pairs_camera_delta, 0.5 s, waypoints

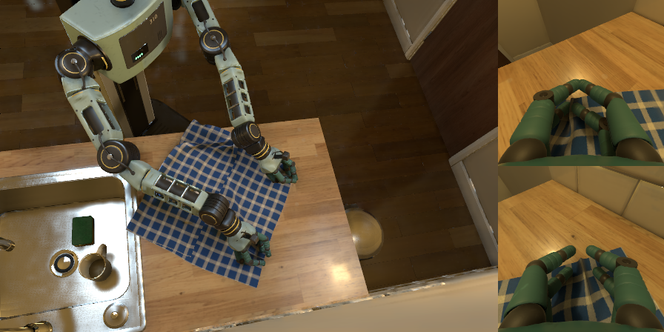R 35 268 1104, 59 68 44, -57 73 -37, 13, tips 19 -15 131, 19 15 131, -19 26 131, -19 -21 132. L 130 43 1205, 63 61 47, -46 79 -41, 0, tips 19 2 131, 19 -7 132, -19 -22 129, -19 -7 126. Camera 2048, 11 -39 -92

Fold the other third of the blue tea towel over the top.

R: position x=+0 y=-2 z=+4 rotation rx=+0.0 ry=-0.2 rz=+0.1 grip=-13 thumb thumb_x=+0 thumb_y=+10 thumb_z=+0 index index_x=+0 index_y=-11 index_z=+0 ring ring_x=+0 ring_y=+9 ring_z=-1 | L: position x=+0 y=+0 z=+0 thumb thumb_x=+0 thumb_y=-30 thumb_z=-23 index index_x=+0 index_y=+44 index_z=-38 middle middle_x=+0 middle_y=+36 middle_z=-20 ring ring_x=+0 ring_y=-28 ring_z=-27
